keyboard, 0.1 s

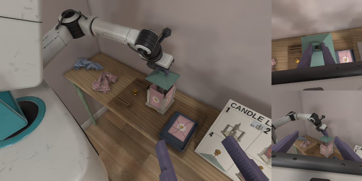R 100 253 95, -16 7 98, 96 23 14, 128. L 120 442 536, 36 82 44, 77 0 -63, 32. Base. Camera 1519, -3 74 68, 100 4 0

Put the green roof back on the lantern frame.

L> d1 f9 w1 x6
